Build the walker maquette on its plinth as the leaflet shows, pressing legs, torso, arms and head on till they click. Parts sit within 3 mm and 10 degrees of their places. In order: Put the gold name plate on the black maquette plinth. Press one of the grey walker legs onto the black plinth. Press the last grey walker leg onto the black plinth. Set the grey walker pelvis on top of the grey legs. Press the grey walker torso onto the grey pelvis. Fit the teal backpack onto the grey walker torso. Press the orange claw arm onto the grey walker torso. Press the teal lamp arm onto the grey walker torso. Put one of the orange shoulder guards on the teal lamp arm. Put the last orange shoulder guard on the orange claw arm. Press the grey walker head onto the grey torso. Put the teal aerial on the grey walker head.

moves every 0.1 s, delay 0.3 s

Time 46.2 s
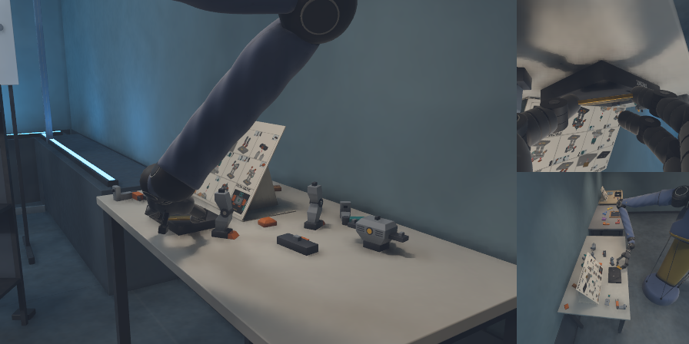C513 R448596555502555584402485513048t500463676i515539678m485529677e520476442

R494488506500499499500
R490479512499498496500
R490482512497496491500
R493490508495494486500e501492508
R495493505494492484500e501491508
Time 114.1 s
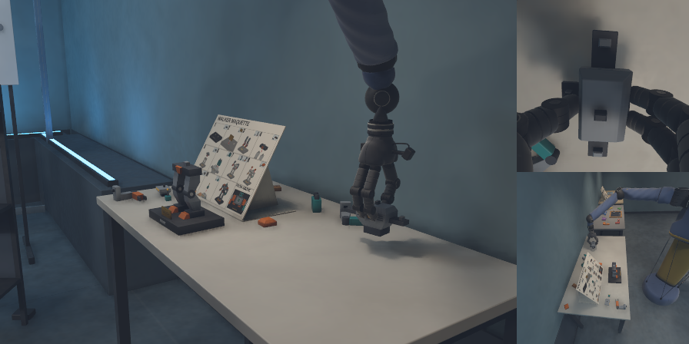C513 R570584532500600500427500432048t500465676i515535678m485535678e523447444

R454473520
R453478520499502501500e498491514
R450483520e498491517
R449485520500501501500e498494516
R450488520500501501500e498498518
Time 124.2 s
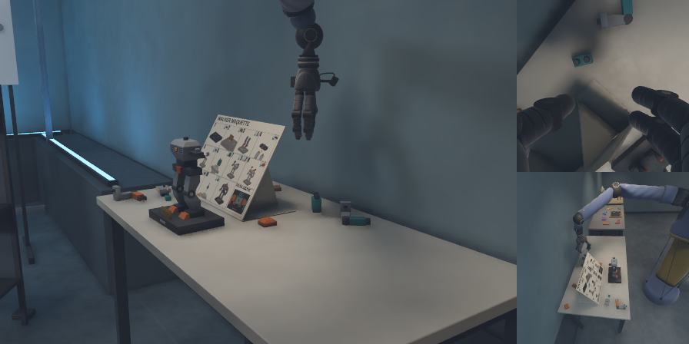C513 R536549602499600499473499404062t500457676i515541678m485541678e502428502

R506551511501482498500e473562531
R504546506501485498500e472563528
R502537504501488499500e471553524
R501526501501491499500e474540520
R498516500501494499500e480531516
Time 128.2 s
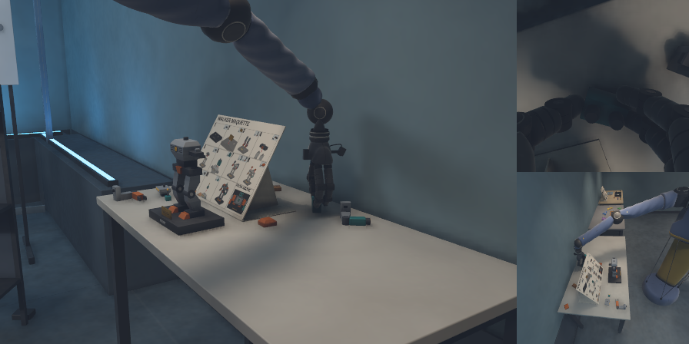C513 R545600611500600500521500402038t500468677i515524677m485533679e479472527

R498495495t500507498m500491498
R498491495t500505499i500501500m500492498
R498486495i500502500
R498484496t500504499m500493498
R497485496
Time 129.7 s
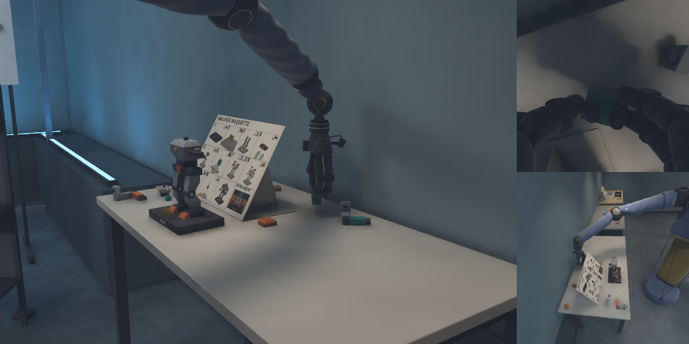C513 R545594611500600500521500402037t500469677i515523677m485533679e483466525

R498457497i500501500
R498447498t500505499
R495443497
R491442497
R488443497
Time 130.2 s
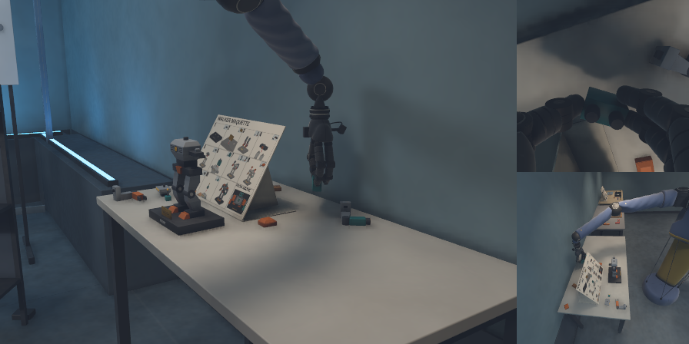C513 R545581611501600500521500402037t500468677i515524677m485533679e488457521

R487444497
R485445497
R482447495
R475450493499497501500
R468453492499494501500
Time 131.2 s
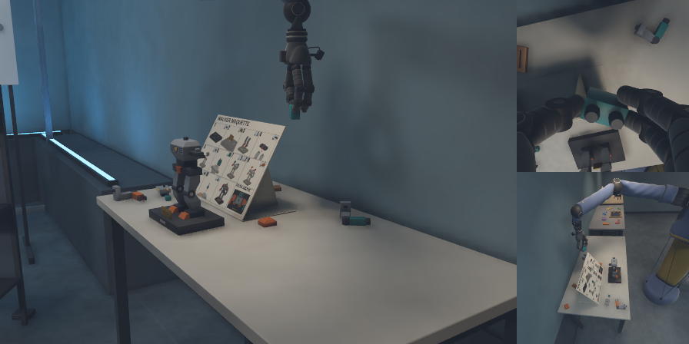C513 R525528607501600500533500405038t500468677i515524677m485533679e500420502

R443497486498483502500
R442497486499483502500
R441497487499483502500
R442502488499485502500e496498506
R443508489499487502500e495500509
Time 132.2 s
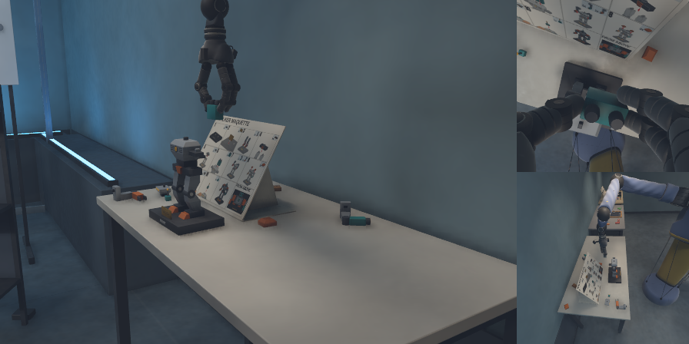C513 R467529594500600497575499434038t500468677i515524677m485533679e502412496

R495527496
R498513498
hold
hold
hold
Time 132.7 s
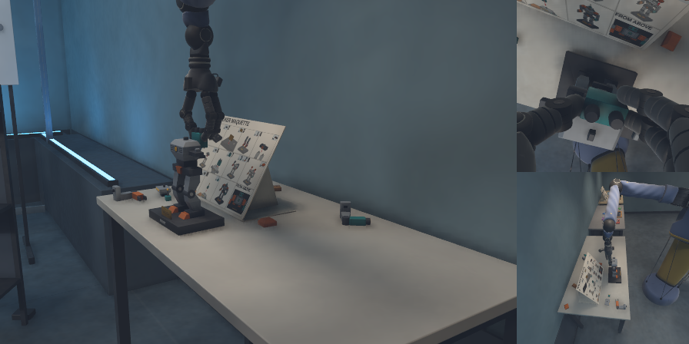C513 R459548591499600496575498434038t500468677i515524677m485533679e501421501

hold
hold
R499498500
R500498501
R499499501
R499499500
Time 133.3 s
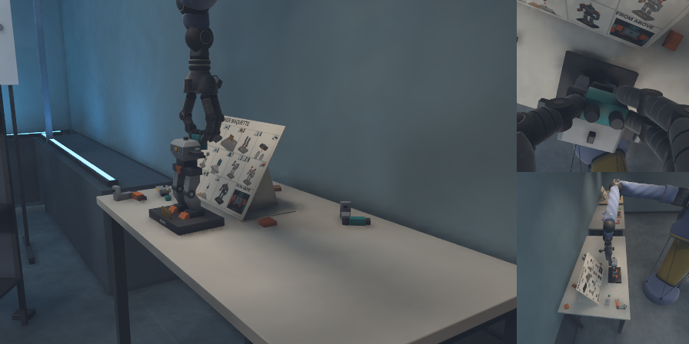C513 R459548591499600497575499434038t500468677i515524677m485533679e501422501

hold
hold
R497500500502499499500
R496502500503499498500
R496501500
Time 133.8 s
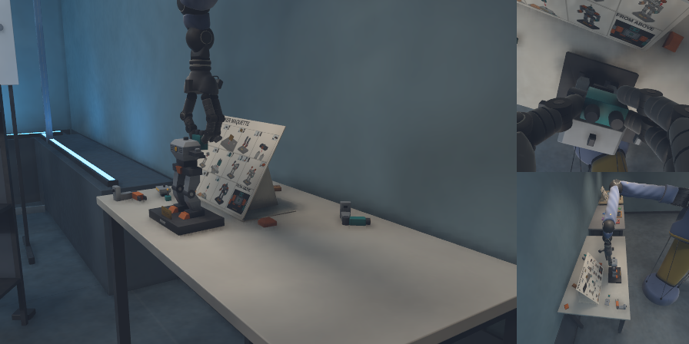C513 R459549592499600497575499434038t500468677i515524677m485533679e501422502

hold
R499498499501500500500
hold
hold
R499501499
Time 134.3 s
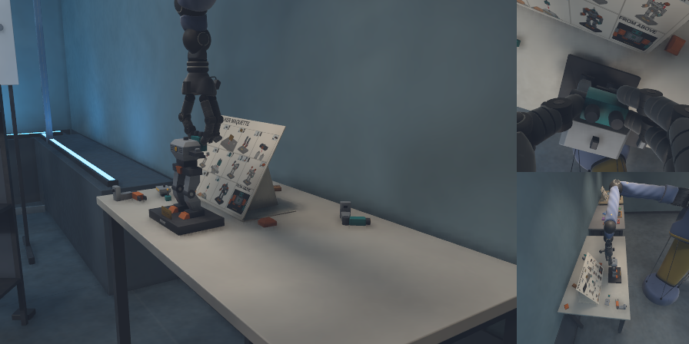C513 R458550592500600500576499435038t500468677i515524677m485533679e501422502

R499505499
R499507499
R498507499
R498504499
hold
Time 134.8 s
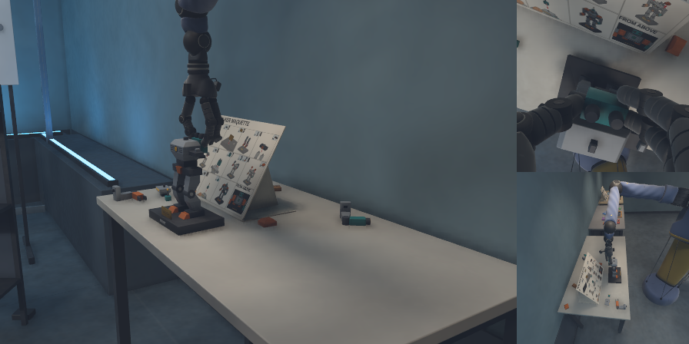C513 R459551592500600500576500435038t500468677i515524677m485533679e501423501

Rm500491498
Rt500506498i500499500
hold
R499498500
Rt500505499m500493499
Rt500502500m500498500
R498498499t500499500i500501500m500501500
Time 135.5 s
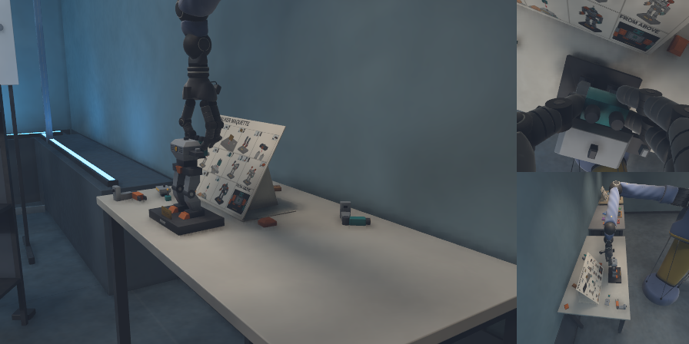C513 R459553592500600500576500435037t500469676i515524677m485533678e501424502

Rt500498500i500503500m500502500
Rt500496500i500505500m500503500
Rt500495500i500506500m500504500
R499498499t500492500i500513501m500508500
Rt500493500i500512501m500505499
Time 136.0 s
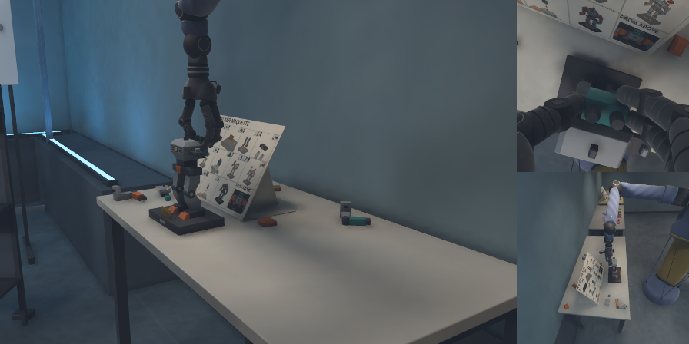C513 R458553592500600500576500435040t500467677i515525677m485535679e501424502

Ri500510501m500502499
hold
hold
hold
R499488499
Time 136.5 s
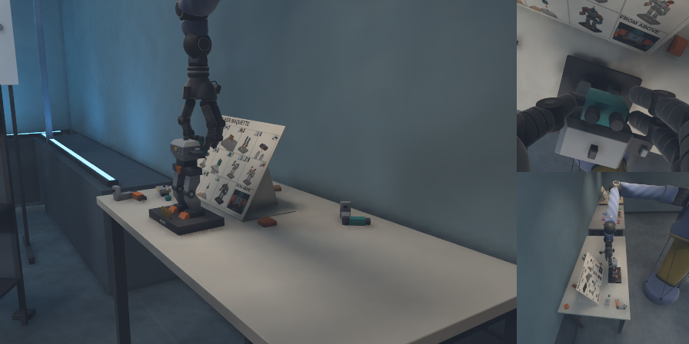C513 R459553592500600500576500435059t500459677i515539678m485541678e501424502

R498476500t500504500i500496500m500496500
R496468501i500497500m500497500
R491467502t500512498i500491499m500491499
R475474511t500502500i500498500m500499500e486487517
R459486519t500510498i500491499m500492499e477491531
R452500524500501498500t500497501i500502501m500501501e473499538
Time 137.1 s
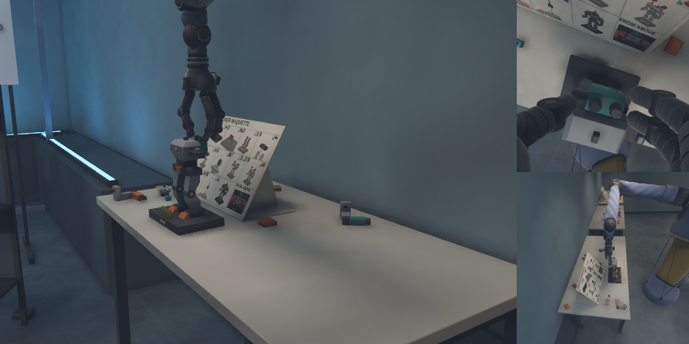C513 R458545593500600500576500435055t500461677i515538678m485538678e502421500

R453511522502501496500i500502500e472504538
R455516521505502493500
R456517521508503491500
R456517521509503490500
R455517521509503490500t500499500
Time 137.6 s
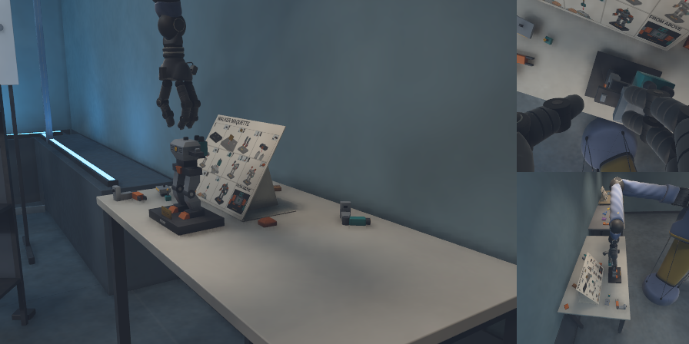C513 R439541602503600501575499434045t500466676i515534678m485534678e490417515

R453516523510503490500
R453516523510503489500e448509542
R454517523510503489500e444511541
R455518523510503490500e442513538
R456521521510503490500
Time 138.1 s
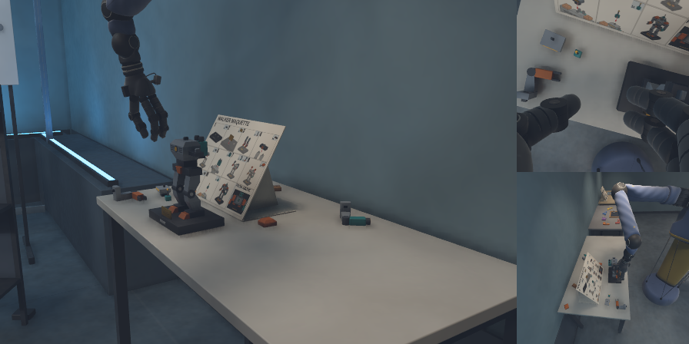C513 R416551615521597515571496429049t500463677i515535678m485535678e469420536

R457521520511503490500
R459525520511503490500
R461528520511503490500
R464534517510502489500
R469538512510502490500
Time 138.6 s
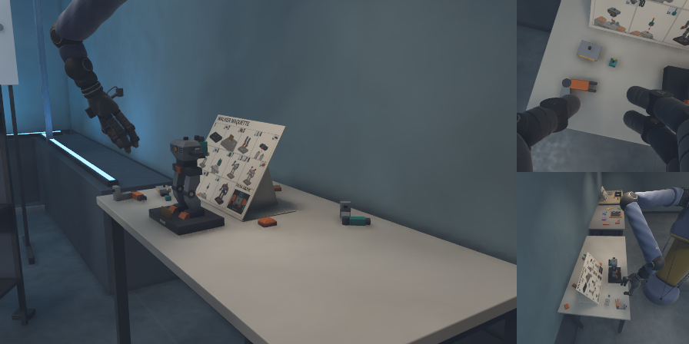C513 R393562628539587529565496424050t500463677i515535678m485535678e437428556

R478537508510502491500
R488533504508502493500
R494525501506501495500
R499515499504500497500
R500506499
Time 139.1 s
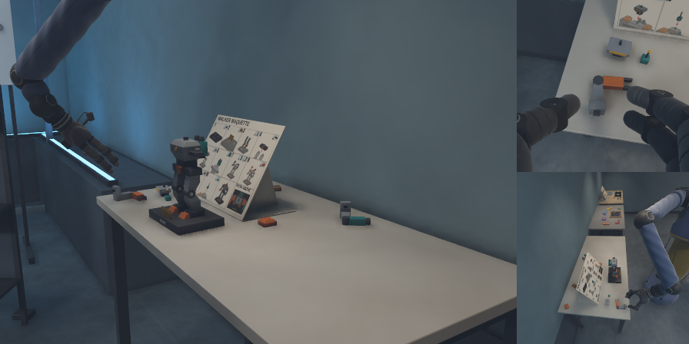C513 R376580637555573540561498421050t500463677i515535678m485535678e404447566

R500502498501500499500
hold
R499499499
hold
hold
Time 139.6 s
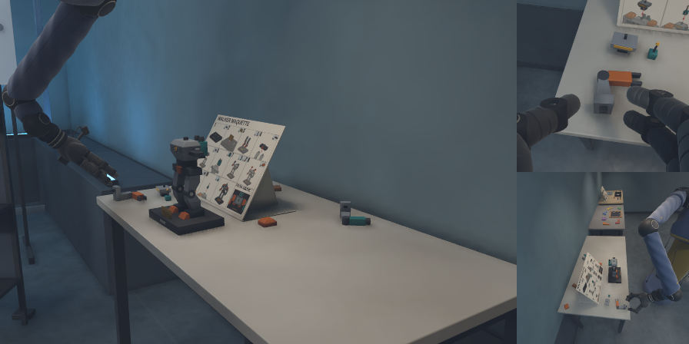C513 R375588637559568544560500420050t500463677i515535678m485535678e396455567

R500498499
hold
hold
R499499499
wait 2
R502507501
R505516503e499512499
R507521504e498514499
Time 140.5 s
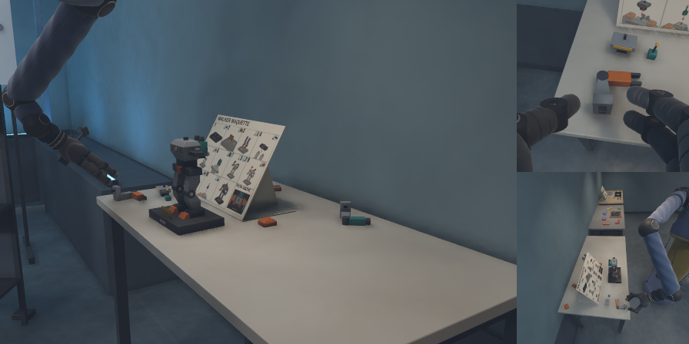C513 R375588637559568544560500420050t500463677i515535678m485535678e396455567

R507518505e501515498
R507518504e501516498
R505516503
R502511502
R501504501
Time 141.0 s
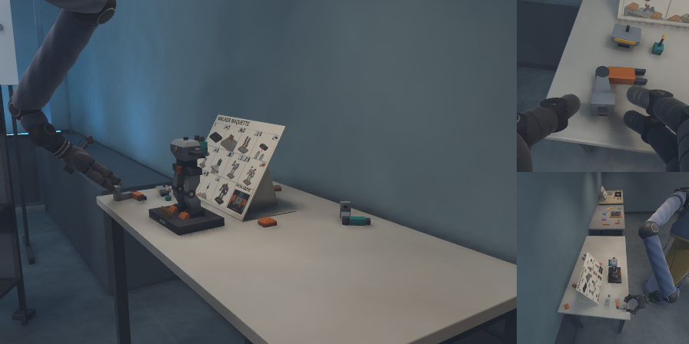C513 R378596639559568544560500420050t500463677i515536678m485535678e396461566

R501501500
hold
hold
R499499499
hold
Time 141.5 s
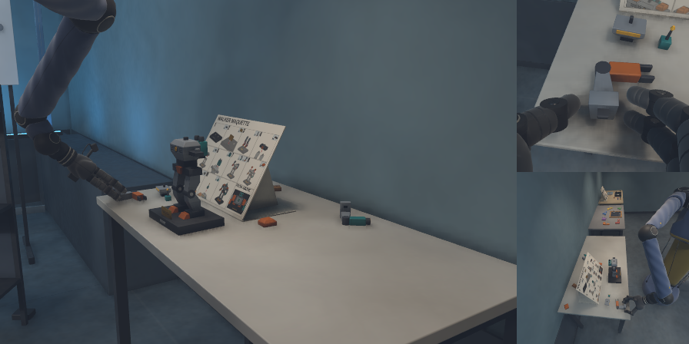C513 R380602641559568544560500420050t500463677i515536678m485535678e395465566

hold
R498498499
hold
R498499499
hold
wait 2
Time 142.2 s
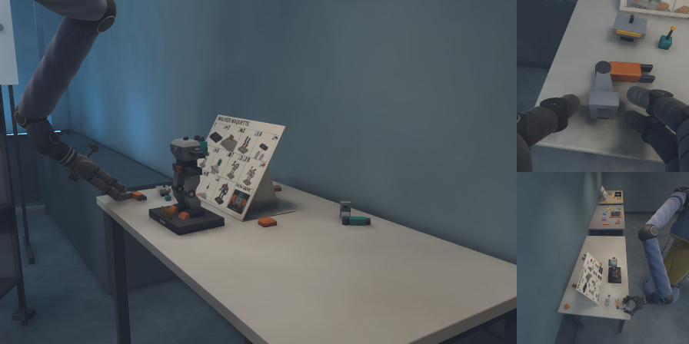C513 R380602641559568544560500420050t500463677i515536678m485535678e395465566

Rt500505500i500495500m500494500
hold
Rt500505500
Rt500505500i500495500m500494500
Rt500505500i500496500m500494500
Rt500505500i500496500m500494500
R499498499t500505500i500496500m500494500
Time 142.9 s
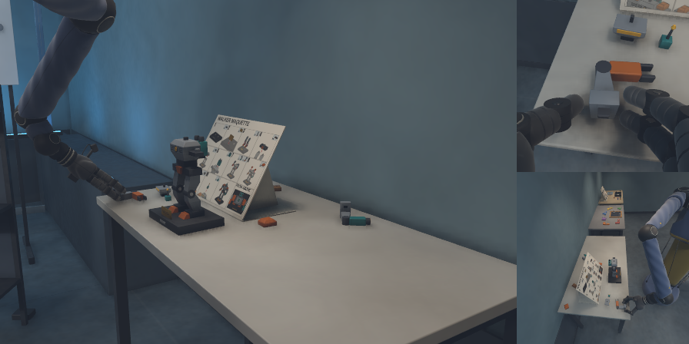C513 R380602641559568544560500420040t500468677i515531678m485530678e395465566

Rt500505500i500496500m500494500
Rt500502500i500496500m500498499
Rt500499500i500496500m500499499
Ri500496500
Rt500507498i500497499m500494499
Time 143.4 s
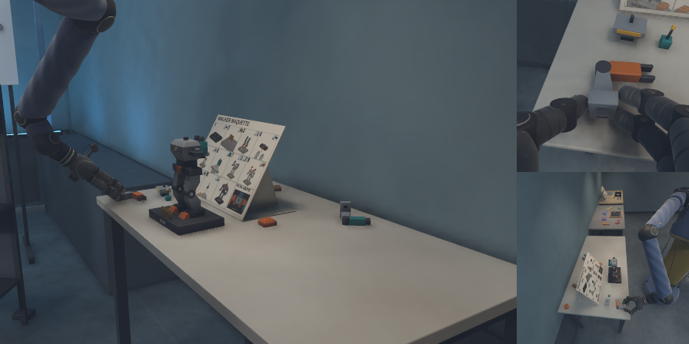C513 R380602641559568544560500420028t500474677i515526678m485523679e395465566

Rt500518494i500491497m500487496
Rt500527489i500484494m500480493
Rt500527488i500482493m500479492
R499497499i500481493m500478492
R500495498t500524490
R500491498
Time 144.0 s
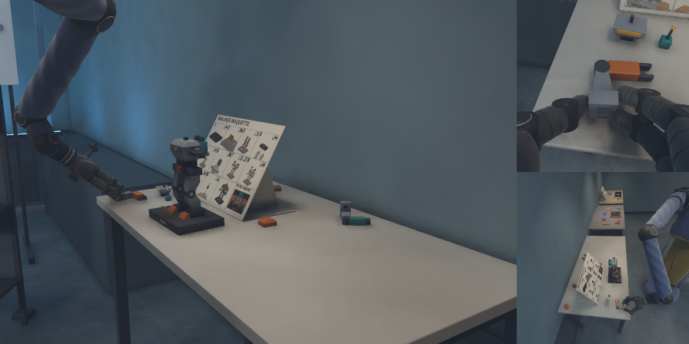C513 R380602641559568544560500420024t500476676i515523678m485522678e395465566

R499488499t500519493i500484494m500482493
R499487499t500516494i500486495m500485494
R499489499t500517494i500484494
R499492500500500500500t500519493i500481493m500486495
Rt500522491i500479492m500484494
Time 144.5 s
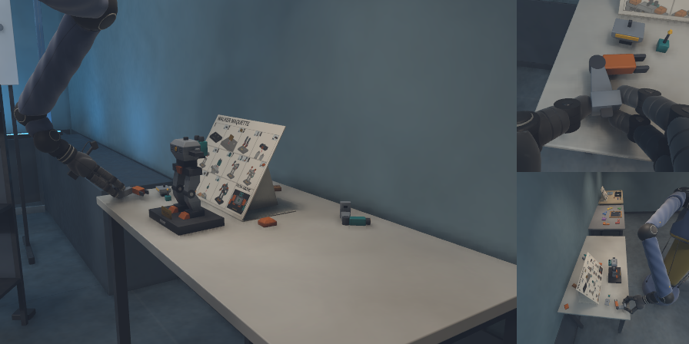C513 R380599641559568544560500420020t500478675i515524678m485518677e396462566

R499498499t500523490i500478491m500483493
hold
hold
R499493499501501503500
R500486499503503507500
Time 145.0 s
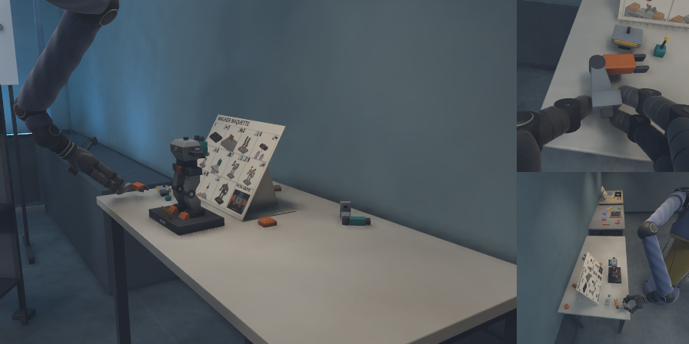C513 R380596641559568544560500420020t500479676i515524678m485518678e397460566

R503480497506505511500
R505476495507506513500
R506474494507506515500
R508474493506507516500
R510476492506507516500
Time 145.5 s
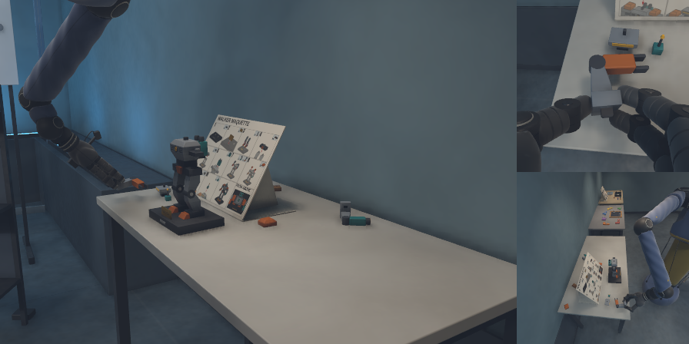C513 R381591640553572546555512417020t500479675i515524678m485518678e405456566

R511478492506507516500
R513479491506507517500e554485480
R515480489505508517500e555490478
R516480488504508517500e556493473
R517480487504507517500e558495469
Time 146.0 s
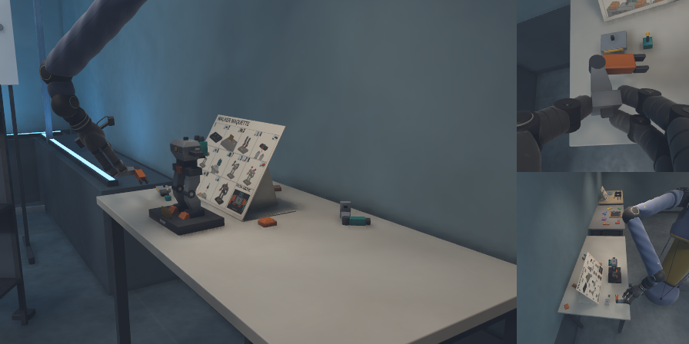C513 R386579636536579549537536414020t500479675i515524678m485519678e431445560

R517481486504507517500e556497468
R518483485504508517500t500522491e554499464
R519485485503508517500
R520486486502508517500
R520488487502508517500
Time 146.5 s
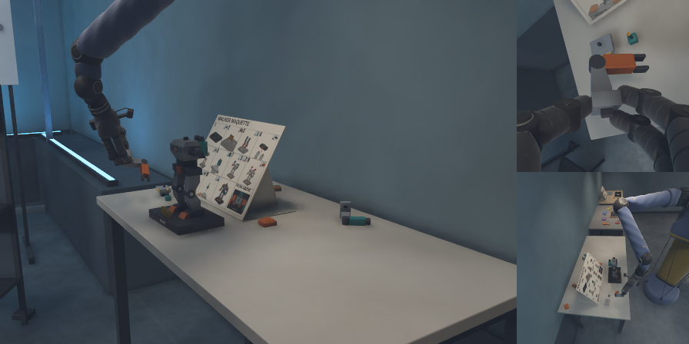C513 R395569630519584551511550414020t500479675i515524678m485519678e460439545

R519489487502507517500
R520489486502507517500
R521488485501508517500
R523489484501508518500
R522489484500508518500e536508452
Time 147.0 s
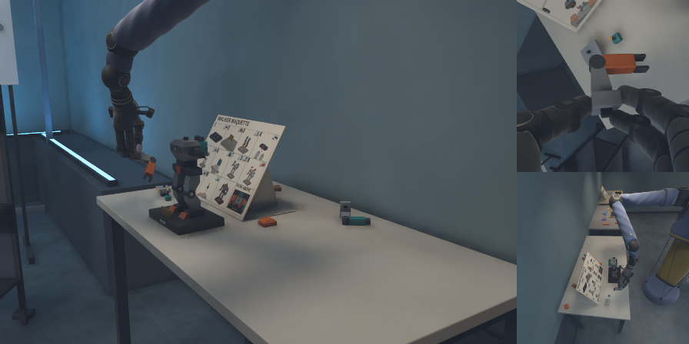C513 R405563623501585553482553417020t500478676i515524678m485519678e485441525

R521489484500507517500e530505454
R519488485500507517500e528506455
R519488485499507517500e525511454
R518487486498507518500e523508456
R519487486498507518500
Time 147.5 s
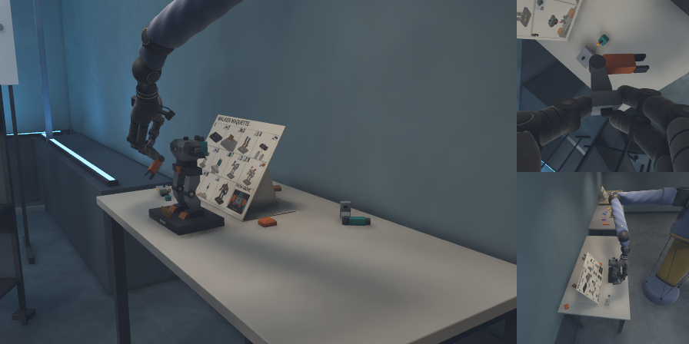C513 R417557615482582555455543422020t500478676i515524678m485519678e504444500

R519488487498507517500t500521491i500477490m500482492
R520488487497507517500
R520489486497506518500
R519488485497506517500
R519488485496506517500
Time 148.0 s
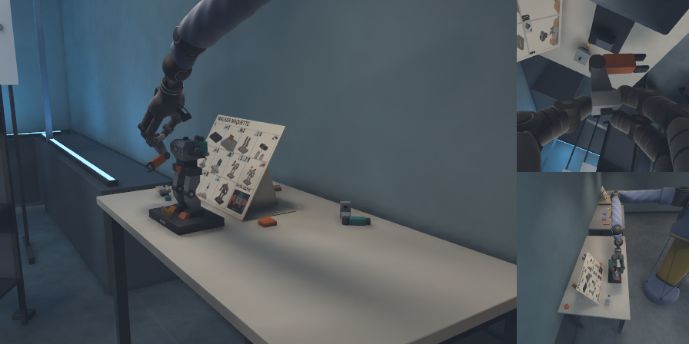C513 R426552609467576556435525428020t500478676i515524678m485519678e515448478

R518491485496506517500
R518495486496505516500
R512501490497503512500
R506507494498502507500
R502505498
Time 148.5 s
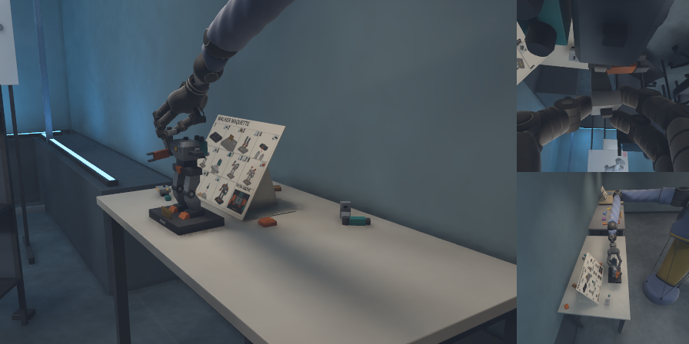C513 R437546601449566556423494437020t500478676i515523678m485519678e521450459

R500502498500500501500
R499498499
hold
hold
hold
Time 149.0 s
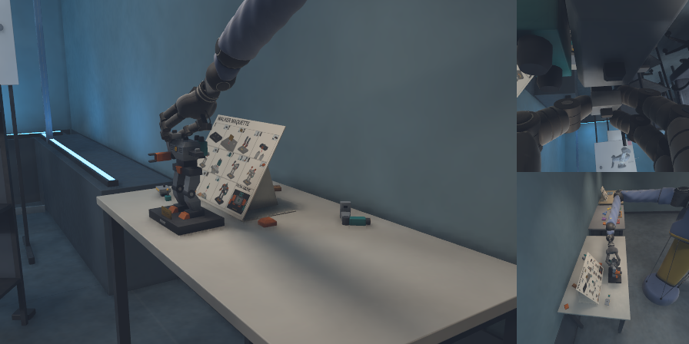C513 R440548599445562555422485439020t500478676i515523678m485519678e522453454

R498498500
hold
hold
hold
R501502499
R502506499
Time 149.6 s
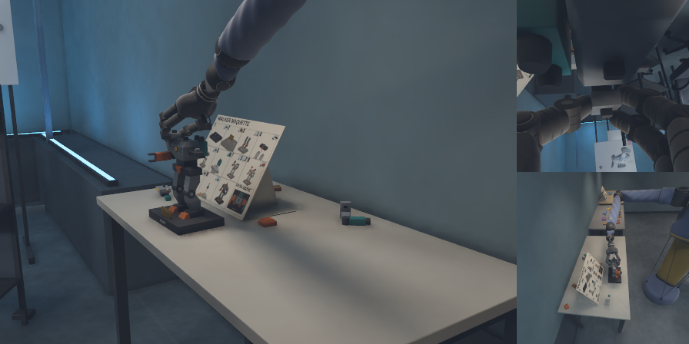C513 R440548599445562555422485439020t500478676i515523678m485519678e522453454

R502504499
hold
R499499499
Rt500521492i500477490
hold
hold
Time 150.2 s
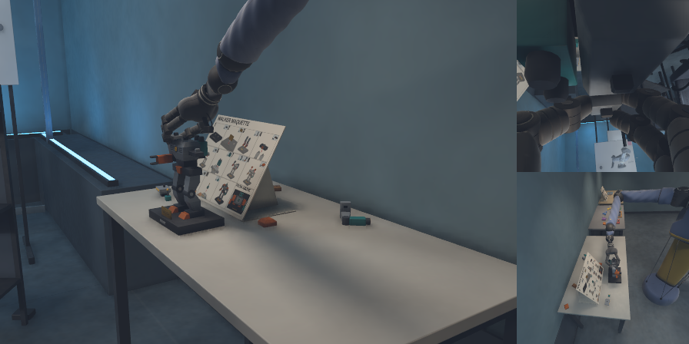C513 R441550599445562555422485439020t500478676i515523678m485519678e522453455

hold
R498499499
hold
hold
R498498498
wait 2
R499498500
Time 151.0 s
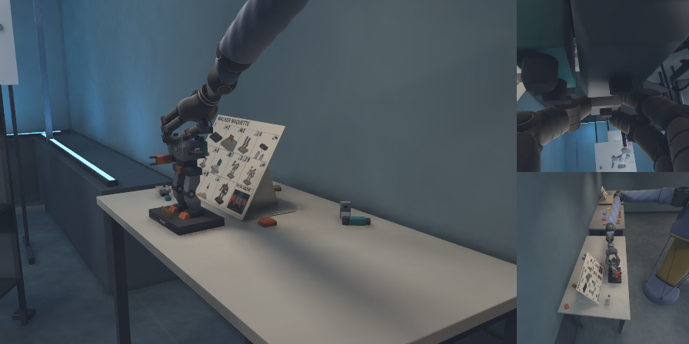C513 R441550599445562555422485439020t500478676i515523678m485518677e521453455

R498498500
hold
hold
hold
R499501499500502501500
R499504498500503501500e500501500
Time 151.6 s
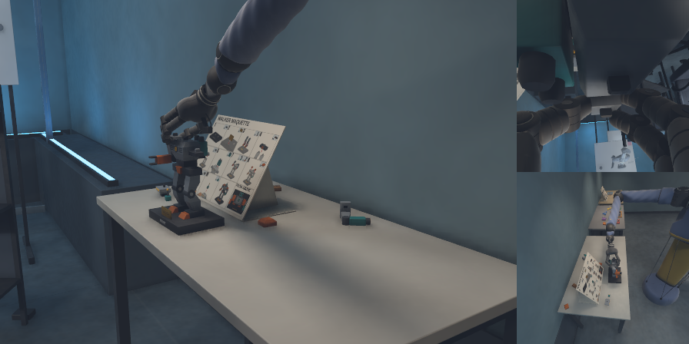C513 R440550599445562555422485439020t500478676i515523678m485518677e521453455

R498506499e500500501
R498506500
R499506500
R499505500
R499505499
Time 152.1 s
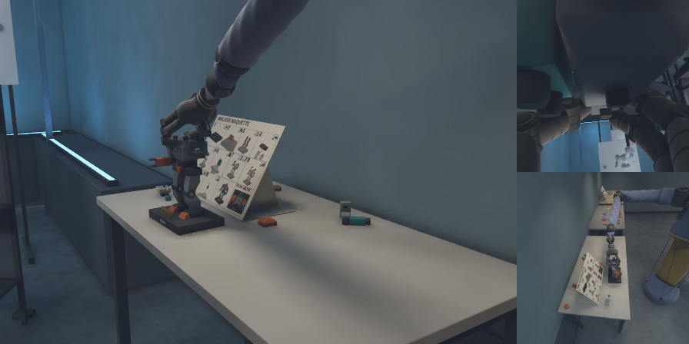C513 R440553599445562557421484441020t500478676i515523678m485518677e521453455

hold
hold
R500505498
R500507498
hold
Rt500524489i500481493
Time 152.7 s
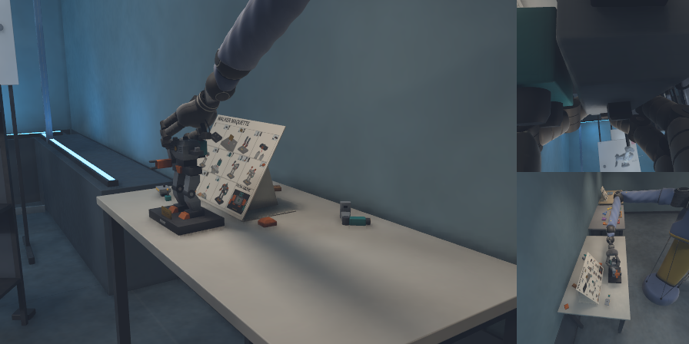C513 R440554599445561557421484441020t500478676i515523677m485518677e521454456

hold
hold
R499502498
R499499498
R499499498500501499500
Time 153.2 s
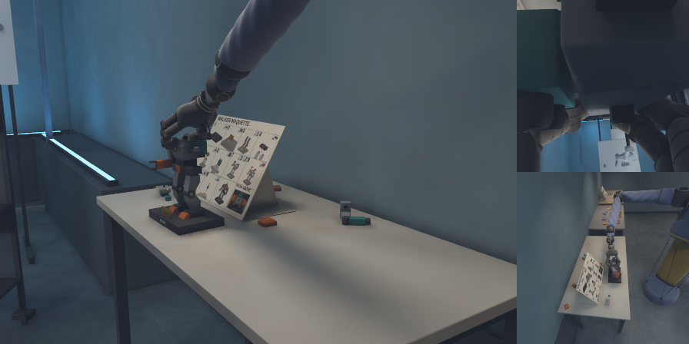C513 R440554600445561557421484441020t500479675i515524677m485519678e521454456

hold
hold
R499498498
R499497498
R498497499
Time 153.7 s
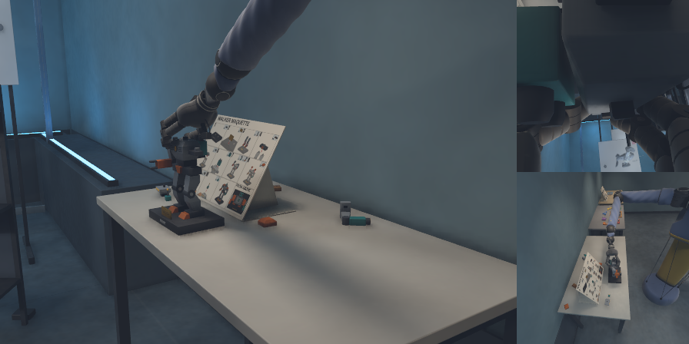C513 R440554599446561557421485441020t500479675i515524678m485519678e521454455

hold
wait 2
R498496499
R498495499
R498495499
hold
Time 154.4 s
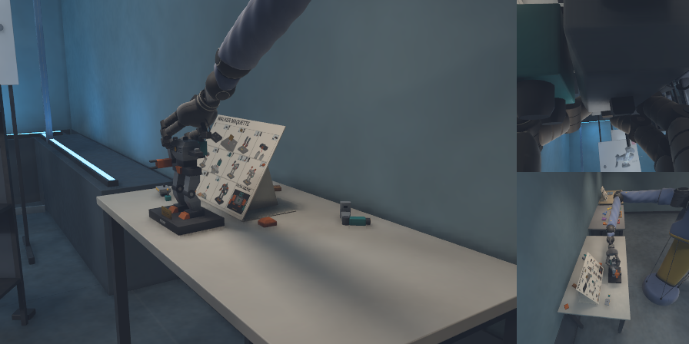C513 R440553599446562557421485441020t500479675i515524678m485519678e521454455

hold
hold
R498498500
R498499501t500517493i500485495m500486495
Rt500506498i500495499m500495499
R498499500t500499500i500501500m500501500
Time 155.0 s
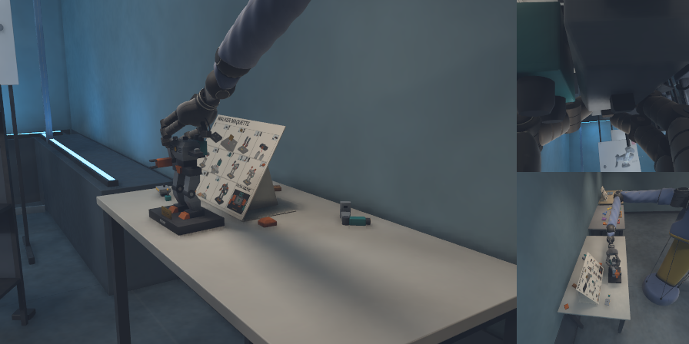C513 R440553599446562557421485441020t500479675i515524678m485519678e522454455

Rt500498500i500502500m500502500
Rt500497500i500503500m500504500
Rt500496500i500504500m500505500
Rt500490500i500507499m500511500
Rt500490501i500505500
R499498499t500493501i500503500
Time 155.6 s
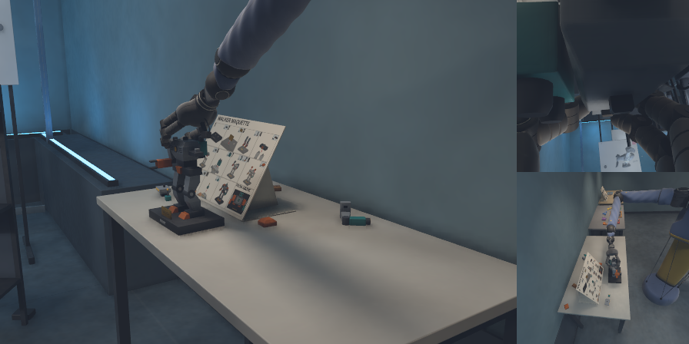C513 R440553599446562557420485441025t500476676i515527678m485521678e521454455

hold
Rm500502500
hold
hold
R503486494
